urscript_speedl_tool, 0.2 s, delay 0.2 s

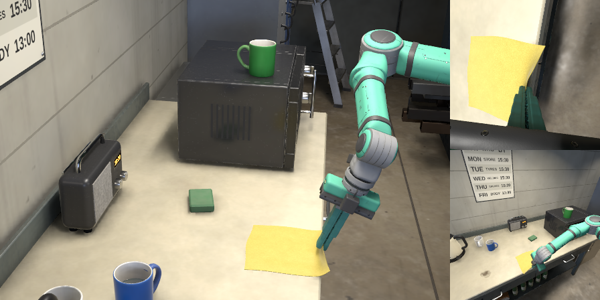R 247 821 1266, -34 94 6, 93 35 -14, 2. Camera 852, 1 42 91, 100 -2 0

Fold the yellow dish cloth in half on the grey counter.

speedl(in_tool([-0.002, -0.030, -0.015, -0.74, 0.01, 0.00]), a=5)
rq_move(255)
